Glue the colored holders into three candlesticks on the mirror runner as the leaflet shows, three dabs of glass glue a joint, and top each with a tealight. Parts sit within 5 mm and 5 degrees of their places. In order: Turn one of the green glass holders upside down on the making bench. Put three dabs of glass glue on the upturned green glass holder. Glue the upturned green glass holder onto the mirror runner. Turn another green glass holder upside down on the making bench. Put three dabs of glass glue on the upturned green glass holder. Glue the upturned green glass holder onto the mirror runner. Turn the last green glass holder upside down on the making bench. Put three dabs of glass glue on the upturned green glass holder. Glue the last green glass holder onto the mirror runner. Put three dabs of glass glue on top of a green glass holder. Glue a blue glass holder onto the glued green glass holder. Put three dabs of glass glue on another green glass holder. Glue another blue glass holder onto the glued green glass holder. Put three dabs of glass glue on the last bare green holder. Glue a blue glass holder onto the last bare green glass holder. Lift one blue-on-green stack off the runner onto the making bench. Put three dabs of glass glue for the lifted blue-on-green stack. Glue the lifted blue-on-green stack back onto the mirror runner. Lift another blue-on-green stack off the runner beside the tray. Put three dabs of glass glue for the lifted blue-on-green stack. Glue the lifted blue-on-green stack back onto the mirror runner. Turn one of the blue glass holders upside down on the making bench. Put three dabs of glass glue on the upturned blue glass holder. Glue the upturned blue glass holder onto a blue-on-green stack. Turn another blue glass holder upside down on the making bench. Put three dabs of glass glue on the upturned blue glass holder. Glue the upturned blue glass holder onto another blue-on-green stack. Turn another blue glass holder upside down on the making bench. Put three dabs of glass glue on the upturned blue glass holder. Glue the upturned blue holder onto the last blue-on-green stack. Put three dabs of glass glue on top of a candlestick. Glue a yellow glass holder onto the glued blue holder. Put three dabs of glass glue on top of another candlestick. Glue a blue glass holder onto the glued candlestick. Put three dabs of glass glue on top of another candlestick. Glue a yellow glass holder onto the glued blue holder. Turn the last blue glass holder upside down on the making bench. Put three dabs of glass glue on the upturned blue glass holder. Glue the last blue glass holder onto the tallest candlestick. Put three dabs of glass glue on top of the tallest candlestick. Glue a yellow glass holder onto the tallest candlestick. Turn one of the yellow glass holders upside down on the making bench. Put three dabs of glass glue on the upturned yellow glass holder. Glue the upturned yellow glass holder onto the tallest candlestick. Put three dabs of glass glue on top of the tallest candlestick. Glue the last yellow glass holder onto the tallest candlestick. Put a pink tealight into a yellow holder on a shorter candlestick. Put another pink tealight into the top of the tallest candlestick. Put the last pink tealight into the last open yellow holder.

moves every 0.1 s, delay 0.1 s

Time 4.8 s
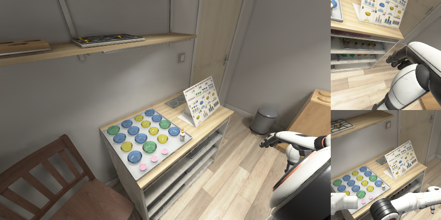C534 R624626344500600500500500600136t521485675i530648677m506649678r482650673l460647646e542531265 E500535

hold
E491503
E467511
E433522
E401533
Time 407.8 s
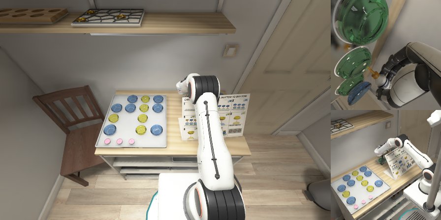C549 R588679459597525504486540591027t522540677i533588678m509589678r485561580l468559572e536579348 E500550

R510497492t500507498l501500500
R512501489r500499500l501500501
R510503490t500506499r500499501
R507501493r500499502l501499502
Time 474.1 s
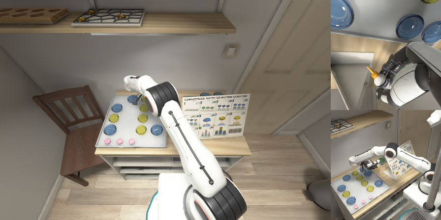C549 R511665411595511472503589546028t522541676i534590678m509590678r486560584l470558576e498580337 E500550

R512501514511513502500
R513501514511514502500
R514501512511514501500
R514501510511513500500
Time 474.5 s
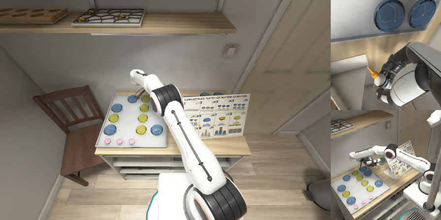C549 R516666416587520455512580558028t521541676i534590678m509590678r486560584l470558576e502586342 E500550

R514501507511513500500
R515502506511513499500
R515502505511512498500
R516503504512512497500
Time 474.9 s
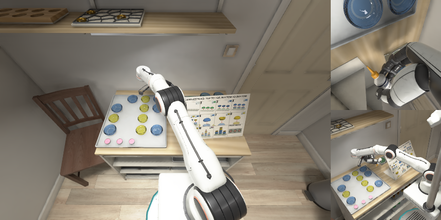C549 R521668419576528442526569567028t521541676i534590678m509590678r486560584l470558576e506591345 E500550

R516502504512512496500
R515503503512512496500
R515503502512512496500
R516503500512511495500
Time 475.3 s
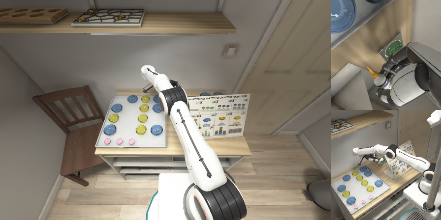C549 R527670420566536434543554572028t521541676i534590678m509590678r486560584l470558576e509593347 E500550

R517503500512511494500
R517503500512511493500
R517503500512510493500
R517503499512510493500
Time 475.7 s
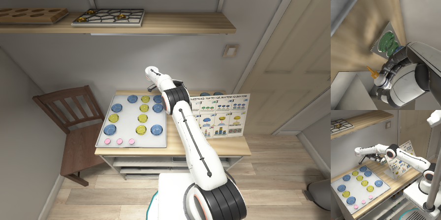C549 R533672421557543431559536572028t521541676i534590678m509590678r486560584l470558576e511594348 E500550

R518502498513510493500
R518502498513508492500
R517502498513508492500
R517502498513508492500
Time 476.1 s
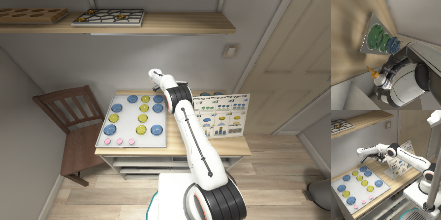C549 R541674420553551432572515567028t521541676i534590678m509590678r486560584l470558576e514593349 E500550

R518501498513508492500
R518501498513507491500
R518500499514506491500
R518500498514505492500
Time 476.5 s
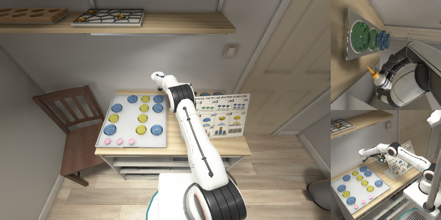C549 R548676420552559437581492559028t521541676i534590678m509590678r486560584l470558576e516591349 E500550

R518499497513505492500
R516500497512505492500
R513503498510504493500
R510507499507503495500
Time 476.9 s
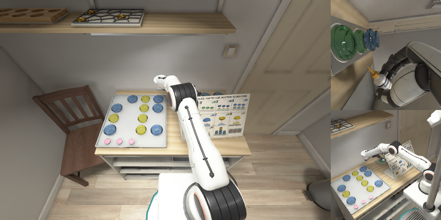C549 R555676420554564446583471548028t521541676i534590678m509590678r486560584l470558576e517589349 E500550

R506510498503501497500
R504512498501500499500
R503513499
R503513499
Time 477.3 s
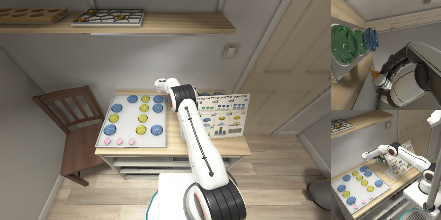C549 R557681420556565448582466545028t521541676i534590678m509590678r486560584l470558576e518592350 E500550

R502513499
R501512499
R501511499
R501509499
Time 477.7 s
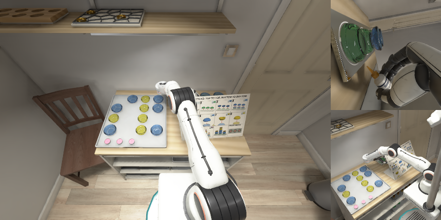C549 R558687420556565448582466546028t521541676i534590678m509590678r486560584l470558576e518596351 E500550

R501506500
R501503500
hold
hold
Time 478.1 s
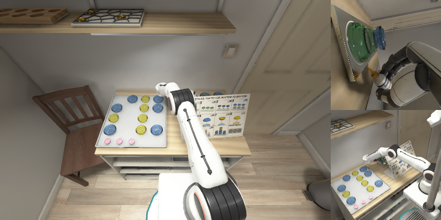C549 R558690420556565448582466546028t521541676i534590678m509590678r486560584l470558576e518599352 E500550

hold
Rt501508499m500496498
Rt501512498i499494499m500494498r499500499l500500499
Rt502514497i499493498m499493497r499501497l500501498
Rl500501497
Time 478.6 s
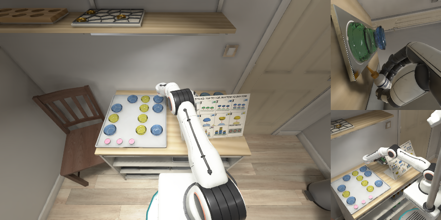C549 R558690420556565448582466546027t522541677i534589678m509590678r486560584l469558576e518599352 E500550

Rr500501497
Rm500494498r500501498
hold
hold
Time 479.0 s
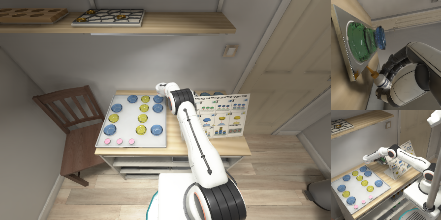C549 R558690420556565448582466546027t522541677i534589678m509590677r486561580l469559573e518599352 E500550

hold
R500500500
R500501501
R500502501
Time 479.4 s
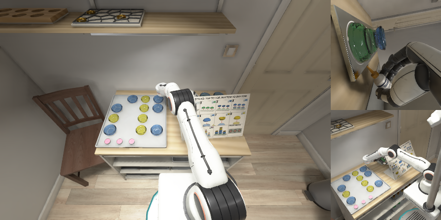C549 R558690421556565448582466546027t522541677i534589678m509590678r486561580l469559573e518599352 E500550

R500501501
R499501501
R499500501
hold
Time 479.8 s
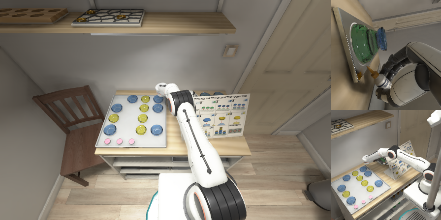C549 R557691422556565448582466546027t522541677i534589678m509590678r486561580l469559573e517601352 E500550

hold
Rt500513497l500501499
hold
R501500499
R500501500
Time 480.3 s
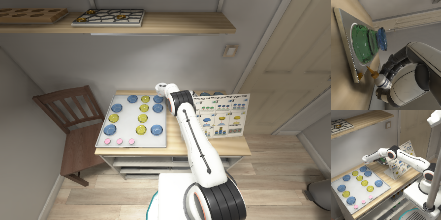C549 R557691422556565448582466546027t522541677i534589678m509590678r486561580l468560572e517602352 E500550

R500501501
R500500500
hold
hold
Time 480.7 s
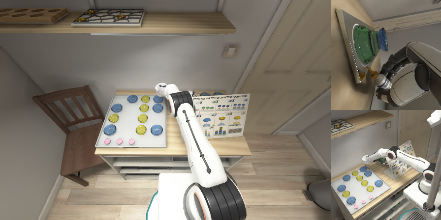C549 R557692422556565448582466546027t522541677i534589678m509590678r486561580l468560572e517603352 E500550

hold
R501499500
R502500501
R502500501
hold
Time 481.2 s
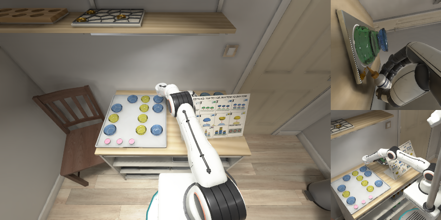C549 R557692423556565448582466546027t522541677i534589678m509590678r486561580l468560572e517603352 E500550

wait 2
R501499500
R501498501
R501498501
R501499500
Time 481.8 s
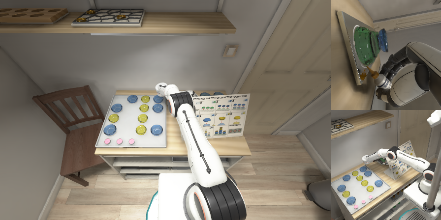C549 R557692423556565448582466546027t522541677i534589678m509590678r486561580l468560572e518604352 E500550

hold
hold
hold
Rt501511498i499495499m500495499
R500498498t501510498m500496499
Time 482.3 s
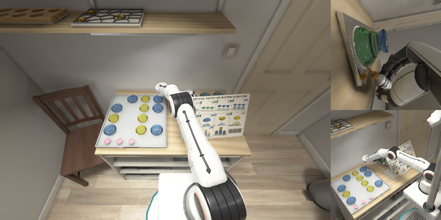C549 R557692423556565448582466546027t521541677i534589678m509590678r486561580l468560572e518604352 E500550

R500497498499500500500t501509498i499496499
R501497499497500501500t501508498
R502497501495499501500i499496499m500496499
R502497501494498501500t500507499m500497499r500500501l501499501
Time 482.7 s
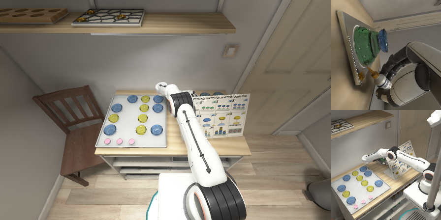C549 R557691423555564446582468547027t522541677i533589678m509590678r486561580l468560572e518604353 E500550

R502497502494498502500i500497499
R502497502494498502500r500499502l501499502
R502497502494498502500
R501497502493498502500
